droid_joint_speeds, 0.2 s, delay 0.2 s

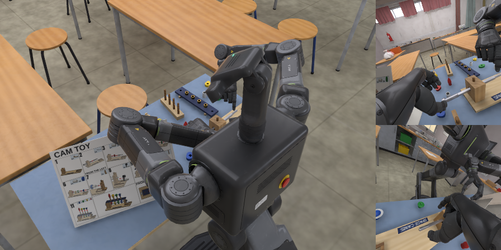R joints 94 57 -113 72 -46 104 59, 368 -376 886, -25 3 -97, -69 69 20, 42, tips 15 8 125, 15 86 126, 7 44 74, -10 40 66, -21 39 60. L joints 90 -5 -113 125 21 -100 144, 318 -138 908, 28 -40 -87, -96 -4 -29, 41, tips 15 -19 125, 21 -75 125, 4 -75 126, -12 -76 122, -27 -78 109. Torso joints 280. Base. Camera -318 509 1878, 52 -47 -72, -67 -74 0

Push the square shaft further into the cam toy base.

[-0.09, 0.12, -0.02, -0.29, 0.20, -0.10, 0.25, 0.64, 0.000, 0.006, 0.000, 0.000, -0.013, 0.000, 0.000, 0.000, 0.000, 0.000, 0.000, 0.000, 0.000, 0.000, 0.000, -0.56, 0.29, -0.47, -0.39, -1.42, 0.21, 0.04, 0.56, 0.000, 0.000, 0.000, 0.000, 0.000, 0.000, 0.000, 0.000, 0.000, 0.000, 0.000, 0.000, 0.000, 0.000, 0.000, 0.002, 0.000, 0.000, 0.00]
